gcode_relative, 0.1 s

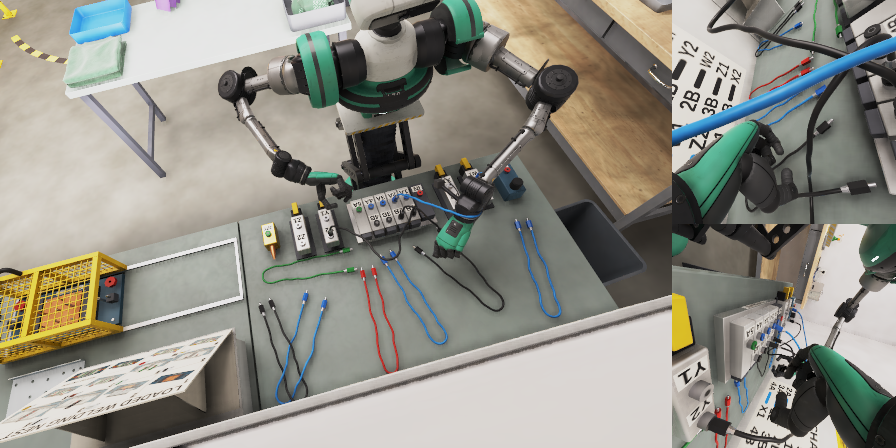R 339 -228 142, 86 24 -46, -27 96 0, 11, tips 18 29 106, 17 65 107, 7 43 74, -10 40 66, -21 39 59. L 534 42 69, 12 19 -97, -52 85 10, 11, tips 18 -28 106, 17 -66 108, 7 -43 74, -10 -40 66, -21 -39 60. Base. Camera 832 -292 992, -46 3 -89, 25 96 -9

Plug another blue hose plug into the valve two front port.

T1 G91 G1 X0.0 Y0.0 Z0.0 A0.0 B0.0 C0.0 S10.9
T2 G91 G1 X0.0 Y0.0 Z0.0 A0.0 B0.0 C0.0 S11.4
